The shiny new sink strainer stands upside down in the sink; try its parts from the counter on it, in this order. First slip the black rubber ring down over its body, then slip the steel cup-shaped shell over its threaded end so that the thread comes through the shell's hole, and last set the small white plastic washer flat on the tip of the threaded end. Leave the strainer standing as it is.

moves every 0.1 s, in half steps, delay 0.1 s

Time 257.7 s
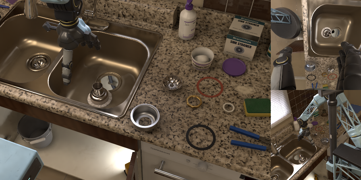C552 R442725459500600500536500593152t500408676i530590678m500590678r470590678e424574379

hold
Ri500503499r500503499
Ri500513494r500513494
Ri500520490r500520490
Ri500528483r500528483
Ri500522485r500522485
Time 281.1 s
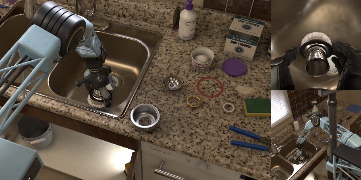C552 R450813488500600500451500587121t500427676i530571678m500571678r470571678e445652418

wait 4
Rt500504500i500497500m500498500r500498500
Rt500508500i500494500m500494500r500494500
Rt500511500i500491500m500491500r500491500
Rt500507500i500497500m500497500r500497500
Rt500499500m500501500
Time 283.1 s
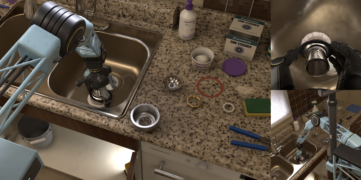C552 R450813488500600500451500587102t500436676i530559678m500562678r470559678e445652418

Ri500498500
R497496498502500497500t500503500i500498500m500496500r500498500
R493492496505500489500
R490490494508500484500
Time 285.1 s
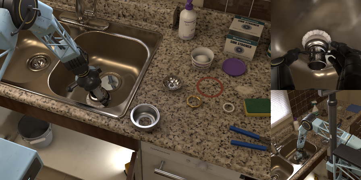C552 R448807487522597513451500587100t500437676i530556678m500560678r470557678e415638427

R498492499
hold
R501498498
hold
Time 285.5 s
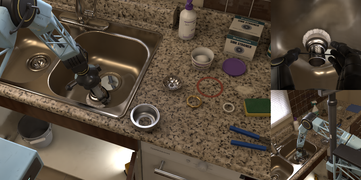C552 R448806487522597513451500587100t500437676i530556678m500560678r470557678e415637427

hold
hold
Ri500503500m500498500r500503500
Rm500497500
Ri500503500r500503500
Ri500503500r500503500
Ri500503500r500503500
Ri500503500r500503500
Ri500503500r500503500
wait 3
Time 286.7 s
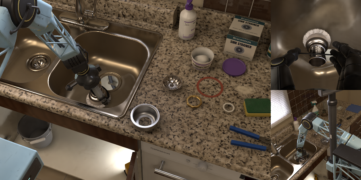C552 R448806487522597513451500587099t500437676i530562678m500560678r470564678e415637427

R495494497
R490488496
R489488495
R489496495i500502500m500500501r500503500
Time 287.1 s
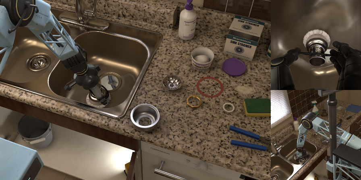C552 R446805486522597513451500587098t500437676i530563678m500558678r470564678e414635427

R492506497
R496514500r500503500
R501496498m500499500r500503500
Rm500500499r500503500
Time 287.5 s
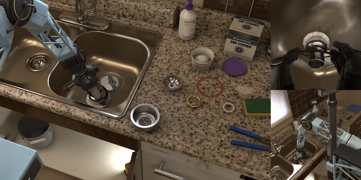C552 R446806486522597513451500587098t500438676i530564678m500559679r470567679e413636427

Rr500503500
hold
hold
Rm500499500
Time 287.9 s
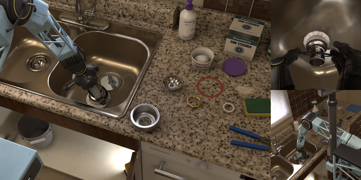C552 R446805486522597513451500587098t500438676i530564678m500559678r470570679e413635427

hold
R497504501
R494508501
R494512499
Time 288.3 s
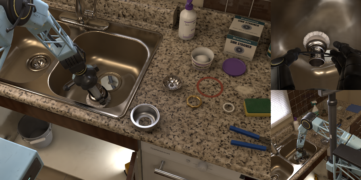C552 R445806486522597513451500587098t500438676i530564678m500559678r470570679e412636427

R494512499
R497514498
R498512499
R500512500
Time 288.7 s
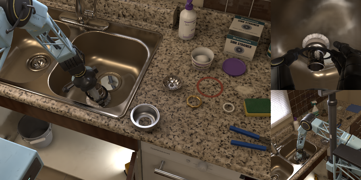C552 R444808486522597513451500587098t500438676i530564678m500559678r470570679e411638428

R500512500
R500510500
R500506500
hold
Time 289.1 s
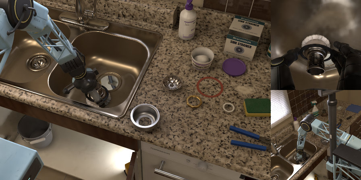C552 R445810486522597513451500587098t500438676i530564678m500559678r470570679e411640429

hold
hold
R501504498
R501508498
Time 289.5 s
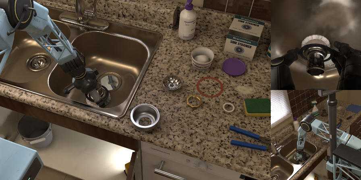C552 R445811486522597513451500587098t500438676i530564678m500559678r470570679e411641429

R500508496
R499504497
hold
hold
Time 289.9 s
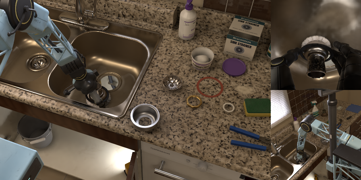C552 R445812486522597513451500587098t500438676i530564678m500559678r470570679e411642429

Rt500495500i500501499m500507500r500496499
Rt500491500i500505499m500510500r500499499
Rt500488500i500508500m500513500r500504500
Rt500490500i500508500m500510500r500507500
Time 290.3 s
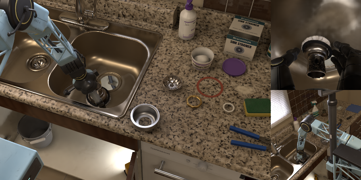C552 R445812486522597513451500587114t500431676i530568678m500568678r470569678e411642429

hold
hold
Rt500498500
Ri500501500
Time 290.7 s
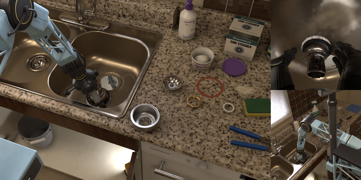C552 R445812486522597513451500587125t500425676i530573678m500574678r470574678e411642429

hold
hold
hold
hold
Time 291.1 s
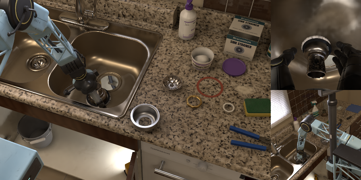C552 R445812486522597513451500587126t500424676i530573678m500574678r470574678e411642429

R500478500
R500454500
R500426500
R500410500
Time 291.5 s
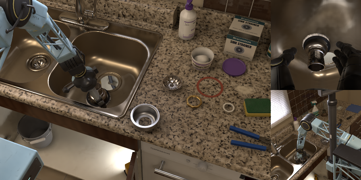C552 R445804486522597513451500587126t500424676i530574678m500574678r470574678e411634427

R500398500
R500392500
R502390501
R500390500
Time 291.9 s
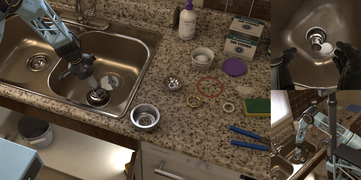C552 R445782486522597514450499587126t500424676i530574678m500574678r470574678e413616419

R503390499
R505390496496500502500
R521400482492498509500e546436441
R537414467485494517500e561450439
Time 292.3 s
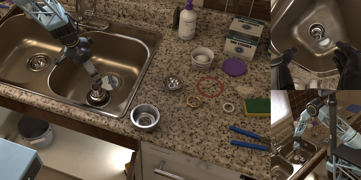C552 R446760484520597511450500587126t500424676i530574678m500574678r470574678e418600408

R554444451480492525500e577476449
R558470444477492530500e584500460
R563486440476492532500e587518469
R562488442476492532500
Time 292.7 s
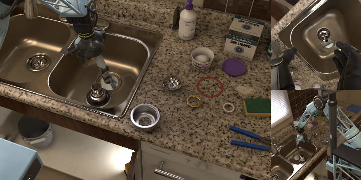C552 R457751473502600497444504583126t500424676i530574678m500574678r470574678e433598399

R563490440476492532500
R563492440476492532500
R563494440476492532500
R561494439474492531500
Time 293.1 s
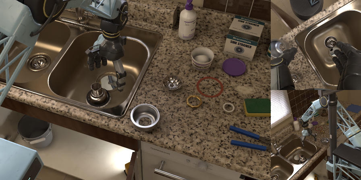C552 R469749460482596480438505579126t500424676i530574678m500574678r470574678e451606393

R562494437475490529500
R561494439475490529500
R561494439474492531500
R564496439474492531500
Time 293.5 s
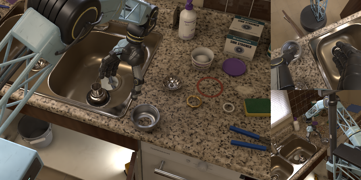C552 R481747447465586462432504573126t500424676i530574678m500574678r470574678e463618391

R564496439475492529500
R561498439475490529500e539590505
R559504440475490529500e534598509
R554518444476492527500
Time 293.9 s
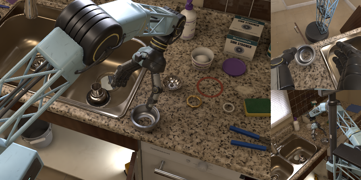C552 R494746435452570447427501568126t500424676i530574678m500574678r470574678e472635391

R541538457480494521500
R525554471487496513500
R509550485
R503536492
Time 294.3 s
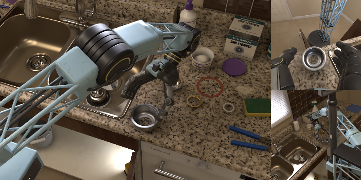C552 R500753429447559440425500566126t500424676i530574678m500574678r470574678e476650392

R499520497
R500510500
R500504500
hold
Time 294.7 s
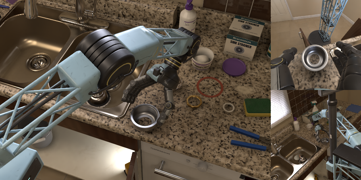C552 R500757428447559439425500566126t500424676i530574678m500574678r470574678e476655393

R498500499
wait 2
Rt500497501i500508499m500503501r500508499
Rt500492501i500526495m500508501r500520496
Rt500489501i500536489m500513500r500538488
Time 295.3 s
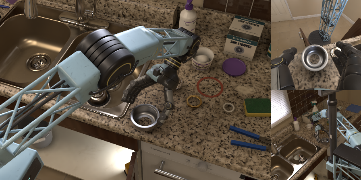C552 R500757428447559439425500566130t500422676i530578678m500576678r470578678e476655393

Rt500490501i500539482m500513500r500537485
Ri500527483m500508499r500526486
Rt500494499i500515489r500514490
Rr500508493
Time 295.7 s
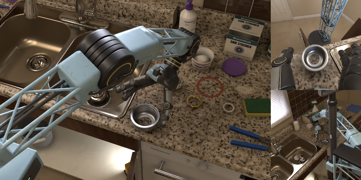C552 R500757428447559439425500566152t500411677i530620660m500590678r470618663e476655393

Ri500503498
R500502500t500501499m500498500
R500518500t500505500m500494500
R500536500t500508500m500491500
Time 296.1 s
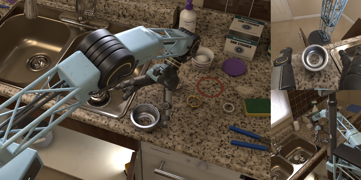C552 R500758428447559439425500566152t500409676i530625656m500589678r470624657e476657393

R500550500t500510500m500490500
R502548501t500511500m500490500
R498540499m500495500
R500526500t500501500m500499500
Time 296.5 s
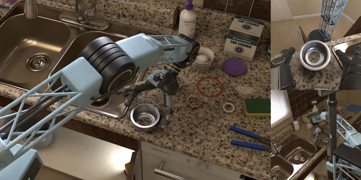C552 R500767429447559439425500566131t500421677i530625657m500576678r470624657e476666394

R500516500t500502501i500498502m500489502r500498502
R500508500t500496499i500499500m500499500r500501500
Rt500501499
Rt500503500m500498500
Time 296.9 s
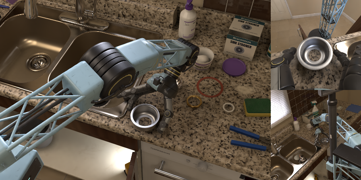C552 R500770429447559439425500566126t500421677i530623659m500571679r470625657e476668395

Rt500513502i500500499m500482501r500496503
Rt500520503i500497502m500469501r500493506
Rt500500499i500506495m500504499r500502498
Rt500497498m500511498
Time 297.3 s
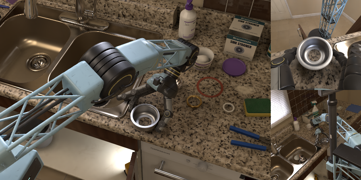C552 R500770429447559440425500566094t500434678i530615665m500552680r470619662e476667394

Rt500497497m500514498
Rt500506499
Rt500510499
Rt500511500
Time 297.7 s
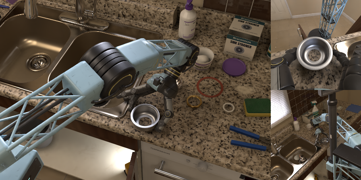C552 R500770429447559440425500566110t500432676i530624658m500566678r470622660e476667394

Rt500511500
Rt500507500
Rt500505500
Rt500504500
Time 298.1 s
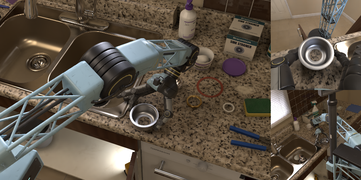C552 R500770429447559439425500566100t500442676i530624657m500566678r470622660e476667394

Rt500504500
Rt500505500
Rt500505500
hold
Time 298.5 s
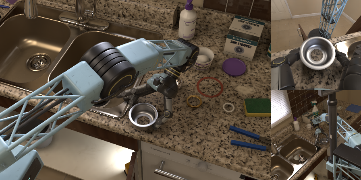C552 R500770429447559439425500566096t500447676i530624657m500566678r470622660e476667394

Rt500504500
Rt500499500m500498500
Rt500502500i500498501m500493501r500501499
Rt500502500i500495505m500492501r500497502
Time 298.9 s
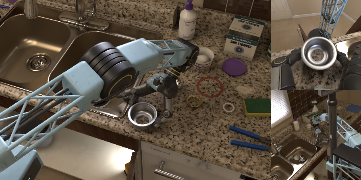C552 R500770429447559439425500566093t500449676i530624657m500565678r470622660e476667394

Rt500503499i500493506m500493500r500495504
Rt500504500i500492506r500495504
Ri500492506r500496503
Rt500504500i500494504m500495500
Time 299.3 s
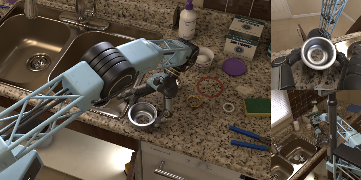C552 R500770429446559440425499566089t500450676i530616664m500562678r470617664e476667394

Ri500493504
Ri500494504r500498501
Ri500494504m500494500
hold
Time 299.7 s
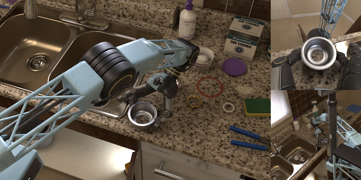C552 R500770429446559440425498566089t500450676i530608669m500562678r470614666e476667394

R500490496501500494500
R500478496507500488500
R499468497516500482500
R498466499524500477500
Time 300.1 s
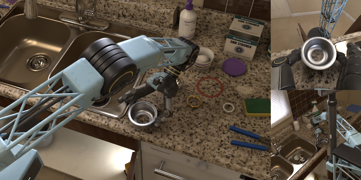C552 R500768429449564443425499566089t500450676i530605671m500562678r470609670e477655392

R501470503527500475500
R502478501529500473500
R502484501530500474500
R501484503530500474500
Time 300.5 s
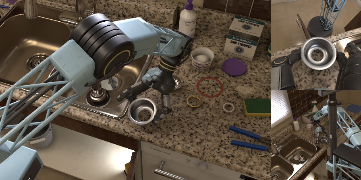C552 R501764429462582457425500566089t500450676i530605671m500562678r470608670e476631385

R501486503530500474500
R501486503531500472500e473406464
R502486501533500473500e472412466
R501484503532500475500e472420466
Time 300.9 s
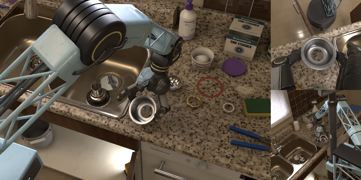C552 R501762430479595476425501566089t500450676i530605671m500562678r470608670e471612378

R502486501530500474500e473428467
R502490501530500474500
R500490500530500474500
R500492500530500474500
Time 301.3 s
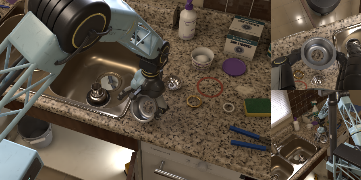C552 R502759431497600497425500566089t500450676i530605671m500562678r470608670e465599372

R500494500530500474500
R500498500530500474500
R499500502531498472500
R501502503530500471500
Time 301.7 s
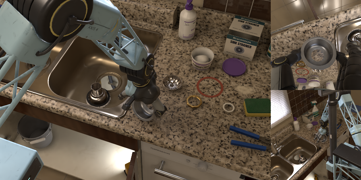C552 R503759432516597518425500566089t500450676i530605671m500562678r470608670e457591373

R499502502529500473500
R501502503529500473500
R503504499530500474500e460520557
R504504500530500471500
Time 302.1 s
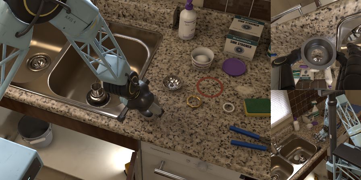C552 R503759433533587538425499566089t500450676i530605671m500562678r470608670e447592384

R504506500530500471500
R502504504530500471500
R503506502530500471500
R504508500530500471500
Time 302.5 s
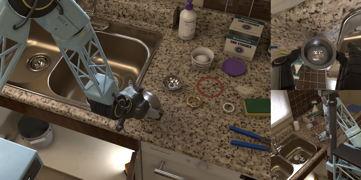C552 R504759434547569555425499566089t500450676i530605671m500562678r470608670e445601394

R502514501530500471500
R500520500529500473500
R489532488
R481542477502500497500
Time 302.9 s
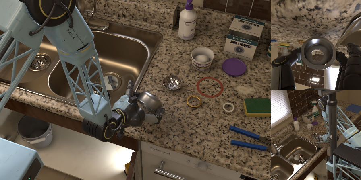C552 R504761434558548566425500566089t500450676i530605671m500562678r470608670e449616401

R481534477486500510500
R486520484476500520500
R492512490473500525500t500505499m500494500
R493510493469500528500
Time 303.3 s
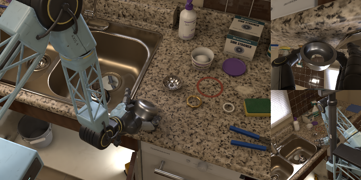C552 R501767430553559561424500566087t500450676i530605671m500561678r470608670e448612400

R496508495469500528500
R497504498469500528500
R499504497469500528500
R501504498469500528500
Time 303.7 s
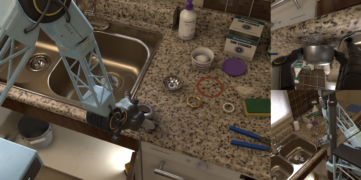C552 R500770429540579546424500566086t500452675i530605671m500561678r470608670e447602393

R500504500469500528500
R502504501469500528500
R503504502469500528500t500504499m500493500
R503504502470502529500
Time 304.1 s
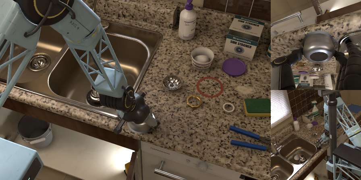C552 R499771428524593527424501565085t500452675i530605671m500560678r470608670e454598384

R505502503470500529500
R505500503471500527500e563532459
R504500505474500524500
R501500506478500520500
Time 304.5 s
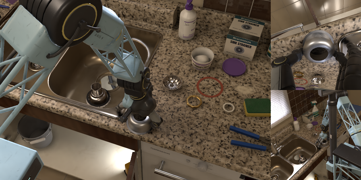C552 R500772428507600507425501566084t500452675i530605671m500560678r470608670e466603376

R502500504487500513500
hold
hold
hold
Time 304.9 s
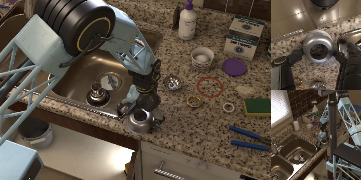C552 R500772429499600499424500566084t500453675i530605671m500560678r470608670e469606375

Rm500495501r500505497
Rt500501500m500498500r500502499
Rt500500501m500501500r500501500
Rt500499501r500498501
